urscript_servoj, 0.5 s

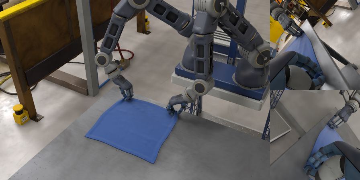R joints 54 47 10 108 22 55 -152, 507 -358 813, 0 1 -100, 0 100 1, 8, tips 13 31 102, 18 51 104, 4 53 104, -10 51 102. L joints -42 39 -21 138 114 46 -164, 490 -96 812, 0 0 -100, -17 99 0, 8, tips 13 -32 102, 17 -52 103, 4 -54 103, -10 -52 102. Torso joints 510. Camera 1534 368 1779, -67 -44 -60, -53 85 -2
servoj([0.9429, 0.8157, 0.1826, 1.8847, 0.3856, 0.9670, -2.6556]) # right
rq_move(229) # right
set_thumb([0.013, 0.031, 0.102]) # right
set_index([0.018, 0.051, 0.104]) # right
set_middle([0.004, 0.053, 0.104]) # right
set_ring([-0.010, 0.051, 0.102]) # right
servoj([-0.7342, 0.6813, -0.3624, 2.4153, 1.9960, 0.8078, -2.8707]) # left
rq_move(229) # left
set_thumb([0.013, -0.032, 0.102]) # left
set_index([0.017, -0.052, 0.103]) # left
set_middle([0.004, -0.054, 0.103]) # left
set_ring([-0.010, -0.052, 0.102]) # left
set_torso([0.510])

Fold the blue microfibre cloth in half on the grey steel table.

servoj([0.9380, 0.8014, 0.1864, 1.8946, 0.3880, 0.9678, -2.6472]) # right
rq_move(255) # right
set_thumb([0.013, 0.035, 0.102]) # right
set_index([0.018, 0.047, 0.103]) # right
set_middle([0.004, 0.051, 0.104]) # right
set_ring([-0.010, 0.049, 0.102]) # right
servoj([-0.7395, 0.6633, -0.3594, 2.4087, 1.9769, 0.7883, -2.8408]) # left
rq_move(250) # left
set_thumb([0.013, -0.036, 0.101]) # left
set_index([0.017, -0.048, 0.104]) # left
set_middle([0.004, -0.052, 0.105]) # left
set_ring([-0.010, -0.049, 0.102]) # left
